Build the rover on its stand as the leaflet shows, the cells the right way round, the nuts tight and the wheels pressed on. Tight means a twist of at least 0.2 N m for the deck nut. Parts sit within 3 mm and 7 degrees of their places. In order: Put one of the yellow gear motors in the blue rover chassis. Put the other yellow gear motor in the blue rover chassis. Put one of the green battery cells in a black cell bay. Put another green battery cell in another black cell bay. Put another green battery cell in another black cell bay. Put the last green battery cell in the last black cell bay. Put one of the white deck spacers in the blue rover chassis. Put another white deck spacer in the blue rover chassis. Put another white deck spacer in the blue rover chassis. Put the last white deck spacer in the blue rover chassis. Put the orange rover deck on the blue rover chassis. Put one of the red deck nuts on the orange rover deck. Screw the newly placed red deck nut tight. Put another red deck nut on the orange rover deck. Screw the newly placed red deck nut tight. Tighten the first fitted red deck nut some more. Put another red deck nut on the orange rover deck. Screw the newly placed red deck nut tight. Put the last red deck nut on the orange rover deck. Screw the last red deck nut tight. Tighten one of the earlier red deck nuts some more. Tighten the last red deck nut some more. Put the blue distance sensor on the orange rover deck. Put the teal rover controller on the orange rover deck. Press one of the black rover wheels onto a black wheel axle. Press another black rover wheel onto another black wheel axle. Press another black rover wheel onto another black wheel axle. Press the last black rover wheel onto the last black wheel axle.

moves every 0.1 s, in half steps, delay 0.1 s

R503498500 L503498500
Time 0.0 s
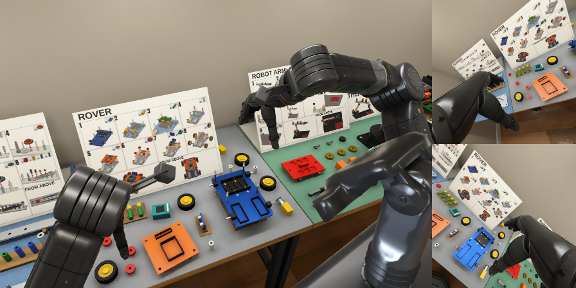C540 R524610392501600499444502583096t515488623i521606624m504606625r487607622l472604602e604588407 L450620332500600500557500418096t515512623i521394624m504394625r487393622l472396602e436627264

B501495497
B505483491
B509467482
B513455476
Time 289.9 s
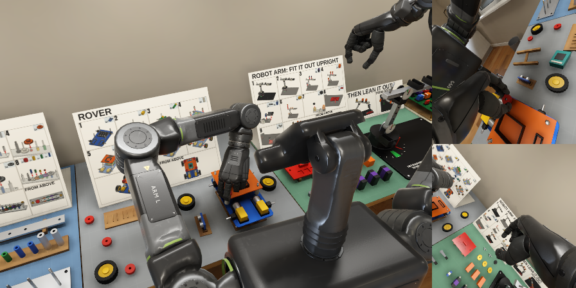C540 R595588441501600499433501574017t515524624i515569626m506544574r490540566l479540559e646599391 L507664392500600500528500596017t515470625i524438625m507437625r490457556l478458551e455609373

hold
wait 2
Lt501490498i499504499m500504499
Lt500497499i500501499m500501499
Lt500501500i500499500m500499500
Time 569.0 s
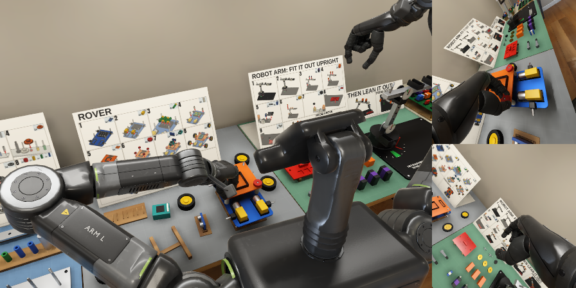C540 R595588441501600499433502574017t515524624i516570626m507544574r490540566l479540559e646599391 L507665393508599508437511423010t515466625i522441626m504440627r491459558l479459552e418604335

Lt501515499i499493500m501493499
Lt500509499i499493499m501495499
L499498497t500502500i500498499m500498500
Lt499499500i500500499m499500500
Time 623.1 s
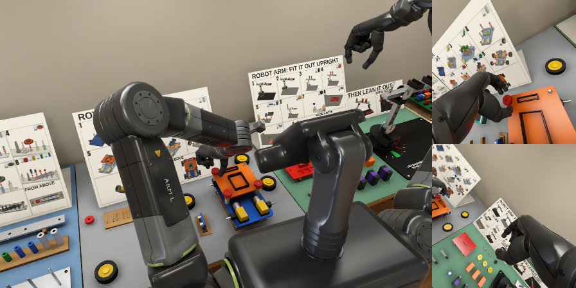C540 R595588441501600499433502574017t515524624i515569626m506544574r490540566l479540559e646599391 L498663416500600500570500428036t515479624i523427625m506428625r490460566l479461560e463572352

L500500496499434502500e503556553
L500500496498450499500e502546539
L500500496500464500500
L500500496500478500500
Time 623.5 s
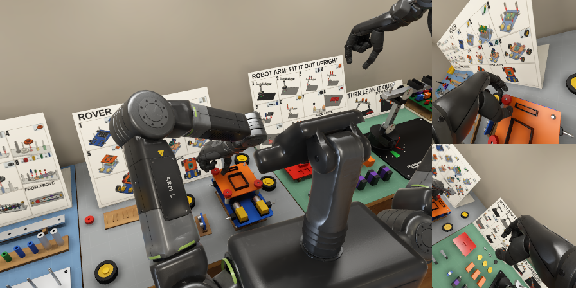C540 R595588441501600499433502574017t515524624i515569626m506544574r490540566l479540559e646599391 L498664415500600500593500463036t515479624i523427625m506428625r490460566l479461560e464582363

hold
hold
L498498499500500500500
hold
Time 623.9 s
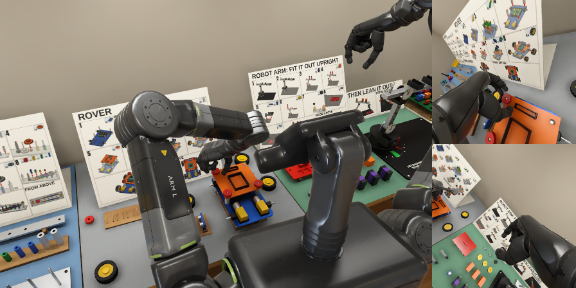C540 R595588441501600499433501574017t515524624i515569626m506544574r490540566l479540559e646599391 L498664415499600500595501470036t515479624i523427625m506428625r490460566l479461560e465583364

Lt500499500i500501500m500502500
Lt500496500i500504500m500505500
hold
Lt500496500i500504500m500505500
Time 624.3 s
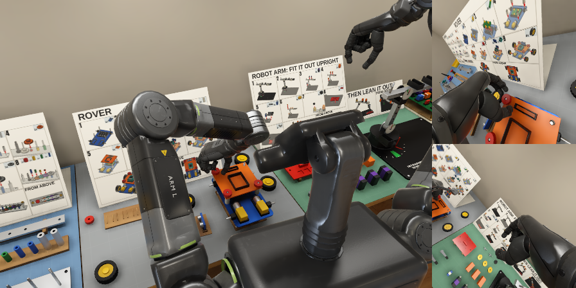C540 R595588441501600499433502574017t515524624i515569626m506544574r490540566l479540559e646599391 L498664415499600500595501470032t515477624i523430625m506431625r490460566l479461560e465584364

Lt500497500i500504500m500505500
Lt500497500i500504500m500505500
Lt500497500i500504500m500505500
Lt500497500i500504500m501500500
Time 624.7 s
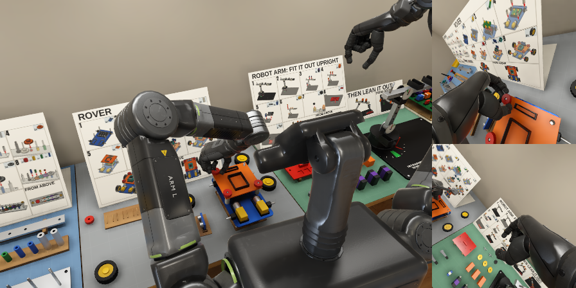C540 R595588441501600499433502574017t515524624i515569626m506544574r490540566l479540559e646599391 L498664415499600500595501470022t515473624i523435625m506437626r490460566l479461560e465583364

Lt500496500i500504500
L499498497t500501500i500504500
Lt500498500i500501500m500504499
Lt500493498i500502499m499506498r500499498l500500498
Lt501493498i500501499r500500497
Lt501493498i500502499l501500497
Lt501493498r500500497
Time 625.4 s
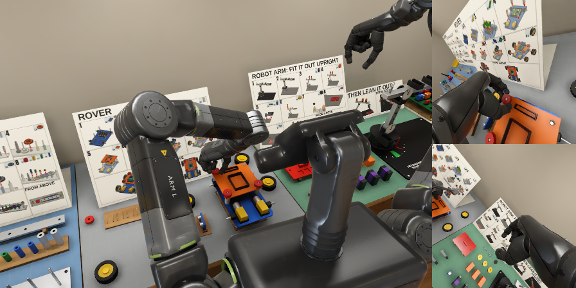C540 R595588441501600499433502574017t515524624i515569626m506544574r490540566l479540559e646599391 L498664415499600500595501470019t515471624i524437625m506437625r490460564l479461558e465583364

Li499503499r500500497l501499497
hold
Lr500500497l500500498
Lt501493499l500500498
L499498497500506500500r500499497l500500498e490506503
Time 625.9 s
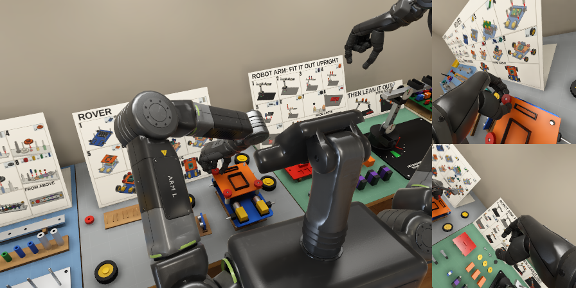C540 R595588441501600499433502574017t515524624i515569626m506544574r490540566l479540559e646599391 L498664415499600500595501470019t515471624i523437625m506437625r490460560l479460554e465583364

L499498497500516500500t501492498m500505498l500499498e480512503
L499498497500528500500r500499498l500499498e466518500
L499498497501540498500i500503499r500499498
L498498499501558498500t500492498l500499499
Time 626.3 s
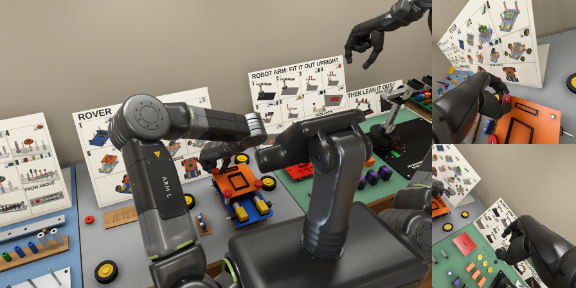C540 R595588441501600499433502574017t515524624i515569626m506544574r490540566l479540559e646599391 L498664415499600500591501458018t516471624i523437625m506438625r490459557l479459552e462585364

L498498499500572500500t499492498m500505499r500499499
L498498499500578500500r499498499
L498498499500580500500e433512463
L498498499501580498500t498493499m500503499
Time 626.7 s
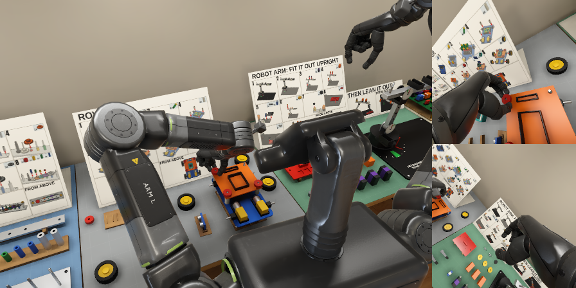C540 R595588441501600499433501574017t515524624i515569626m506544574r490540566l479540559e646599391 L498664415499600500561500421018t516471624i524438625m506438625r490457556l478458551e451587359

L499498497501582498500m500503499e430520458
L499498497501580498500t498491498m500504499
L499498497500580500500t499489497i499503499m500504498
L498500499500580500500m500505498
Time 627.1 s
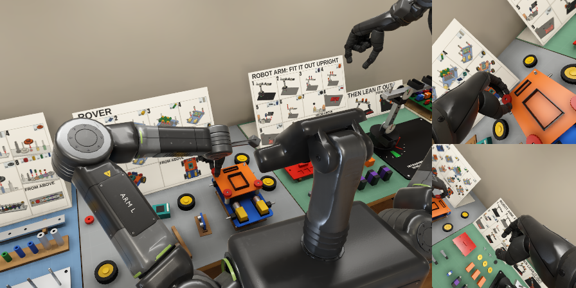C540 R595588441501600499433501574017t515524624i515569626m506544574r490540566l479540559e646598391 L498664416500600500517500401018t516471625i524438624m506438626r490457556l478458551e437591352

L498498499501582498500e453536467
L498498499501582498500
L498498499501580498500
L498496499501580498500
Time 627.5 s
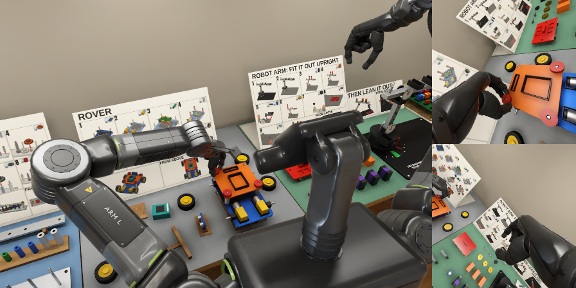C540 R595588441501600499433502574017t515524624i515569626m506544574r490540566l479540559e646599391 L499664416500600500457500410018t516471624i523438624m506439625r490457556l478458551e428598346

L498498499501582498500
L500498500500582500500
L500498500498582499500e503554531
L501498498498582499500
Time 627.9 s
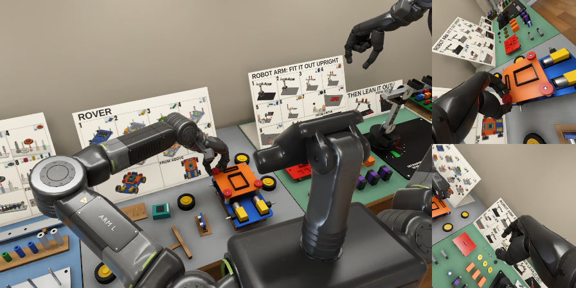C540 R595588441501600499433501574017t515524624i515569626m506544574r490540566l479540559e646599391 L499664415500600501417500445018t517471624i523438624m506439625r490457556l478458551e424609347

L501498498498582499500t497490497
L501500496498582499500
L501498496498582499500e539530554
L501498496498582499500
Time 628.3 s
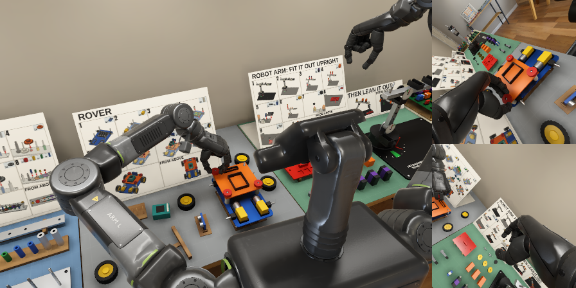C540 R595588441501600499433502574017t515524624i515569626m506544574r490540566l479540559e646599391 L499664415500600500400500496018t516470624i523437625m506439625r490457556l478458551e427618355

L501498496498582499500
L501498496498584499500e560508555
L501498496500584500500
L501498496499582502500e569490548
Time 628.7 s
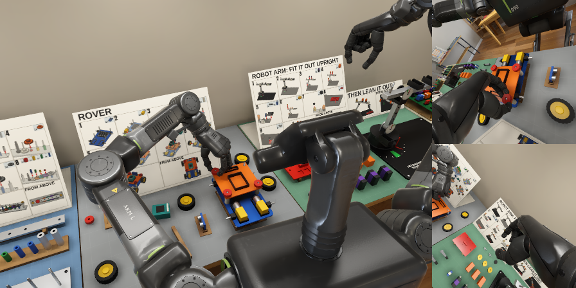C540 R595588441501600499433502574017t515524624i515569626m506544574r490540566l479540559e646599391 L499664415501600500410501543018t516470624i523437625m506438625r490457556l478458551e436622365

L501498496499582502500
L501496496499582502500
L501498496497584501500e567496537
L501498496497584501500e566472528
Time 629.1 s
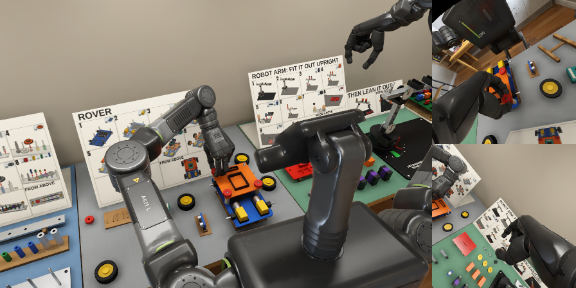C540 R595588441501600499433502574017t515524624i515569626m506544574r490540566l479540559e646599391 L499664414501600500451500587018t516470624i523437625m506438625r490457556l478458551e448621373

L501496496499582502500e567442520
L501496496499582502500e569424510
L500496494499582502500e563428503
L500496496499572502500e552448503
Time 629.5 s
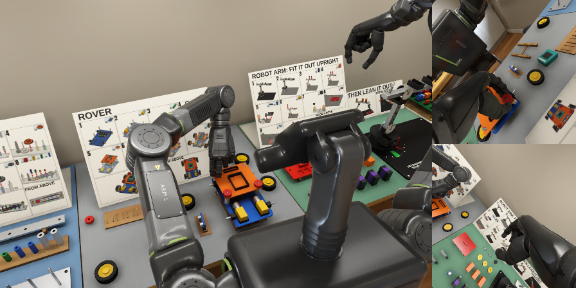C540 R595588441501600499433502574017t515524624i515569626m506544574r490540566l479540559e646599391 L499664414501600499504501600018t516470624i523437625m506438625r490457556l478458551e460612377

L500496496499558502500e537464499
L500498496499542502500
L501496496499530502500
hold
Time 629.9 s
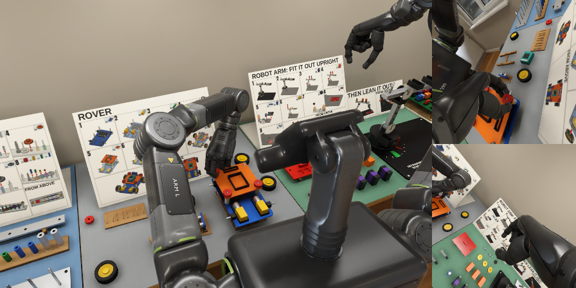C540 R595588441501600499433502574017t515524624i515569626m506544574r490540566l479540559e646599391 L498664414500600499539501592018t515470624i523437625m506438626r490457556l478458551e467604376

L501498496500506500500
hold
L499496497
hold
Lt498495499i500503500m500503499
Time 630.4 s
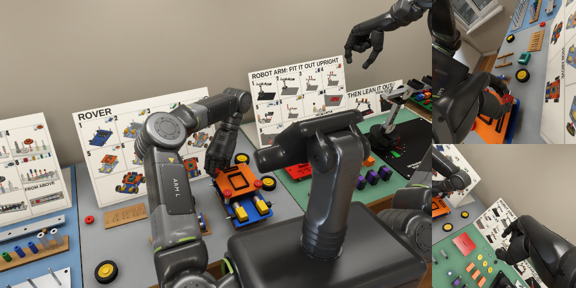C540 R595588441501600499433502574017t515524624i515569626m506544574r490540566l479540559e646599391 L498664414500600499543501590018t515470624i524437625m506438626r490457556l478458551e468604377

Lt500499500i500501500m500501500
Lt500501500i500499500m500499500
L501498498t500501500i500498500m500498500
Lt500502500i500497500m500498500
Lt500503500i500497500m500497500
Lt500506500i500493500m500491500r500501502l500501501
Lt500506500m500492499r500502506l500501503
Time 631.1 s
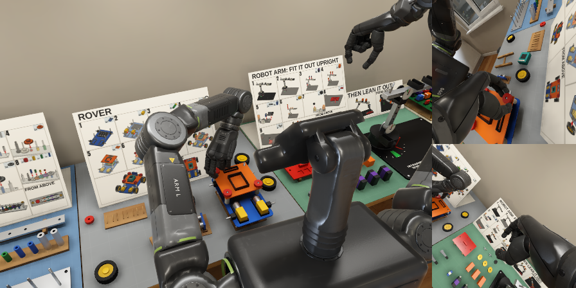C540 R595588441501600499433502574017t515524624i515569626m506544574r490540566l479540559e646599391 L499664414500600499543501590024t515473624i524433625m506435626r490457556l478458551e468604377

Li500496500r500501504l501503504
Lr501503504l501502505
Lr501502504l500500503
Ll500500503
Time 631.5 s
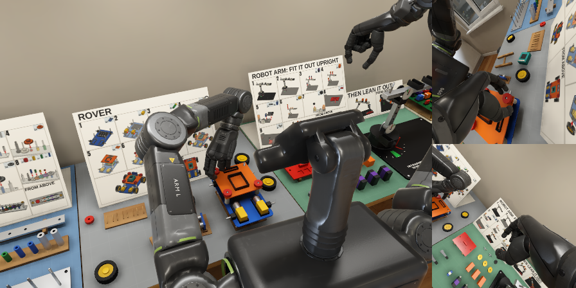C540 R595588441501600499433502574017t515524624i515569626m506544574r490540566l479540559e646599391 L499664414500600499543501590036t515478624i524428625m506427625r490458560l478461554e468604377

L497496497500496500500r500500502l500500503
L497496497500488500500r499499503e503496499
L499498497500478500500r499500502
L499498497502464501500r500500502
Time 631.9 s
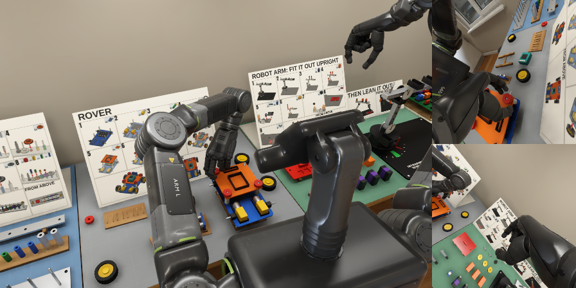C540 R595588441501600499433502574017t515524624i515569626m506544574r490540566l479540559e646599391 L498664414500600499540501591036t515479624i524428625m506427625r490460564l478461559e468604377

L499500497500450500500r500500501
L498494499500432500500e478508496
L499494497500420500500
L497492497502408501500
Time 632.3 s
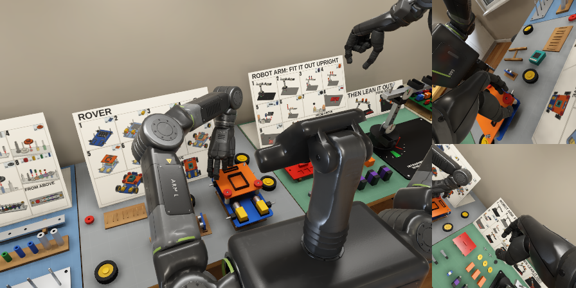C540 R595588441501600499433502574017t515524624i515569626m506544574r490540566l479540559e646599391 L499664414500600499510501600036t515479624i524428625m506427625r490460566l478461559e465605376

L499492497503402499500e430516477
L499494497501398498500e419524471
L499496497501398498500e411532464
L497496497500396500500e408534454
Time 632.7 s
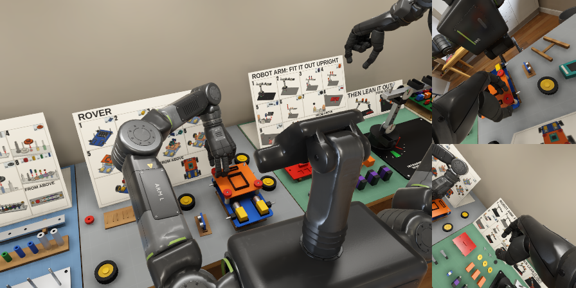C540 R595588441501600499433501574017t515524624i515569626m506544574r490540566l479540559e646599391 L499663415500600500456500590036t515479624i524428625m506427625r490460566l478461559e453607372

L496496499500398500500
L499496497501398498500
L500500496501398498500e434476432
L499498497502398501500
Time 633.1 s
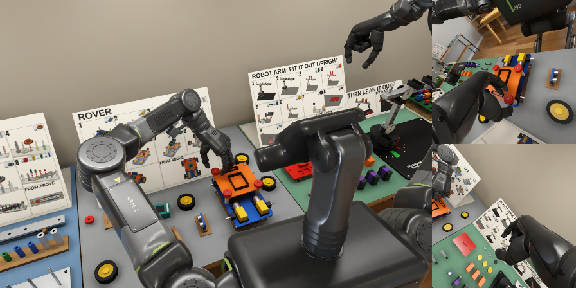C540 R595588441501600499433502574017t515524624i515569626m506544574r490540566l479540559e647598390 L499662415500600499405500532036t515479624i524428625m506427625r490460566l478461559e436611362

L499496497502398501500e464446432
L501496498502398501500
L500498496503400499500e509408443
L501496498502404501500
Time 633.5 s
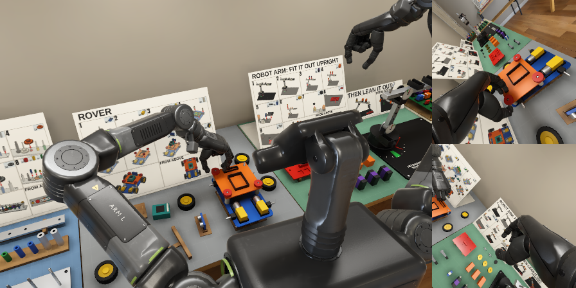C540 R595588441501600499433502574017t515524624i515569626m506544574r490540566l479540559e646599391 L499662416500600499407499464036t515479624i524428625m506427625r490460566l478461559e429601349

L500496496502410501500e582364465
L501498498500428500500
L499498497500444500500
L497500497500452500500e598424491
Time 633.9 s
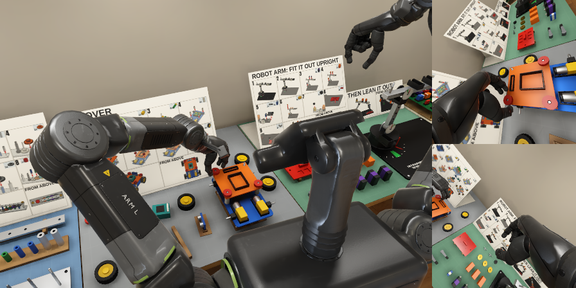C540 R595587441501600499433501574017t515524624i515569626m506544574r490540566l479540559e646599391 L499662416500600500443500418036t515479624i524428625m506427625r490460566l478461559e441578342

L497498497502454501500e578446492
L497498497500450500500e557468496
L499498497500442500500e551478502
L499498497500438500500e542486508
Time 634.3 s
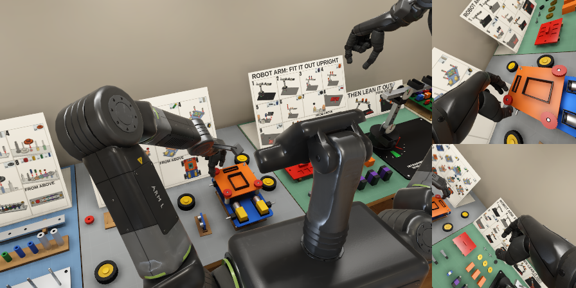C540 R595588441501600499433502574017t515524624i515569626m506544574r490540566l479540559e646599391 L498662416500600500472500404036t515479624i524428625m506427625r490460566l478461559e456567340

L501498498502432501500e527498519
L498502499500416500500e514516535
L500502500500404500500e512530552
L501502498500396500500e513542565
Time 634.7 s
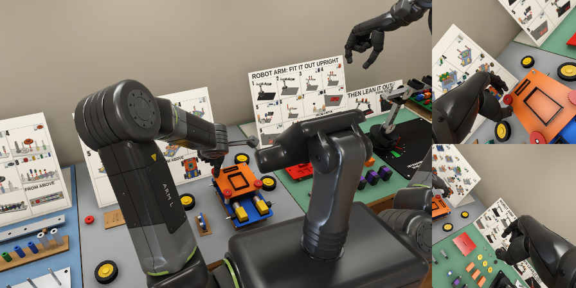C540 R595588441501600499433501574017t515524624i515569626m506544574r490540566l479540559e646599391 L498662416500600500518500402036t515479624i524428625m506427625r490460566l478461559e462566343

L501502498502400501500e514548570
L499502497500408500500e509554570
L499502497500420500500e505558564
L498500495498434499500e501556554
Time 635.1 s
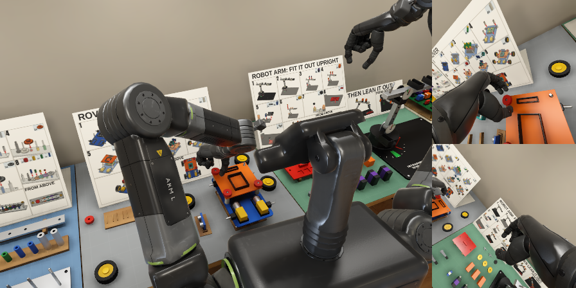C540 R595588441501600499433502574017t515524624i515569626m506544574r490540566l479540559e646599391 L498663416500600501575501434036t515479624i524428625m506427625r490460566l478461559e464575355

L498502495497448501500e503546542
L499500497499464502500
L499500497500478500500
hold
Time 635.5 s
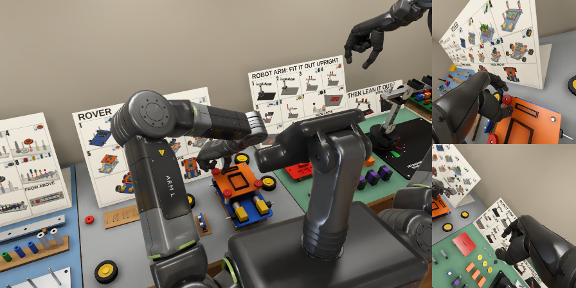C540 R595588441501600499433502574017t515524624i515569626m506544574r490540566l479540559e646599391 L498664415499600500594501466036t515479624i524428625m506427625r490460566l478461559e464583364

hold
L499500497500500500500
hold
Lt500498500i500502500m500502500
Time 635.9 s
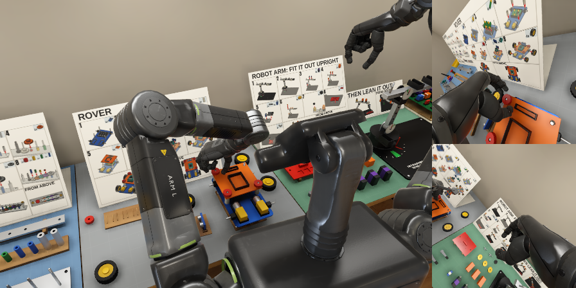C540 R595588441501600499433502574017t515524624i515569626m506544574r490540566l479540559e646599391 L498664415500600500595500470036t515479624i524428625m506427625r490460566l478461559e465583364

Lt500496500i500504500m500505500
Lt500496500i500504500
Lt500496500i500504500m500505500
Lt500497500i500504500m500505500
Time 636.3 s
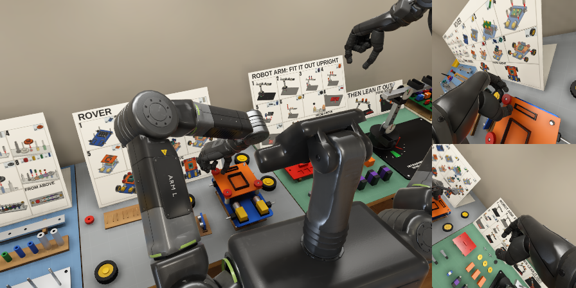C540 R595588441501600499433502574017t515524624i515569626m506544574r490540566l479540559e646599391 L498664415499600500595500470030t515476624i524431625m506431625r490460566l478461559e465583364

Lt499497500i500504500
Lt499497500i500504500m500505500
Lt500496500i500504500m500505500
Lt500496500i500504500m501500500
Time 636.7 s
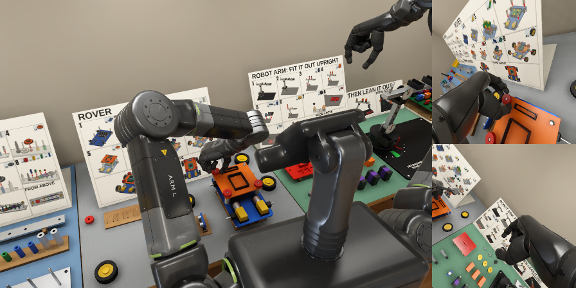C540 R595588441501600499433502574017t515524624i515569626m506544574r490540566l479540559e646599391 L498664415499600500595500470021t515472624i524436625m506436625r490460566l478461559e465583364

Lt500501500i500505500m500499500
Lt500497499i499501500m500503499
L499498497t501493498i499502499m499506498r500499498l501500499
Lt501491498r500500497l501500497
Lt501491498i499504498
Lr500500497
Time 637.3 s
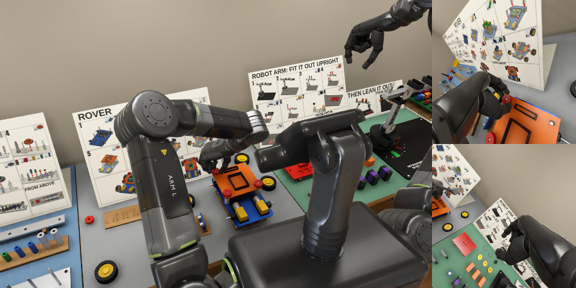C540 R595588441501600499433502574017t515524624i515569626m506544574r490540566l479540559e646599391 L498664415499600500595500470019t515471624i524438625m506437625r490460564l479461558e465583364

L499498497500506500500r500500497l501499498e493506502
L499498497500516500500i500504499l501499498e482512502
L499498497500530500500r500500497l500499498e466518500
L499498497500542500500
